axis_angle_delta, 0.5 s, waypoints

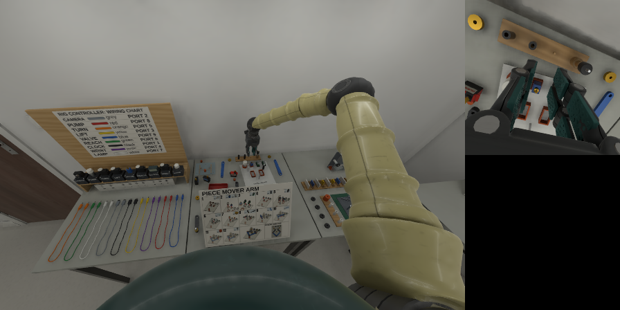R 886 -201 107, 6 0 -100, 11 -99 1, 28. Base. Head -5 45. Camera 131 -8 847, 70 -6 -71, -9 -100 0

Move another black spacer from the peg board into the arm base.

position: 3.4 3.3 -4.2; rotation: 0.50 -0.87 0.00 0.7; gripper: 3.1
base: 0.0 0.0 0.0
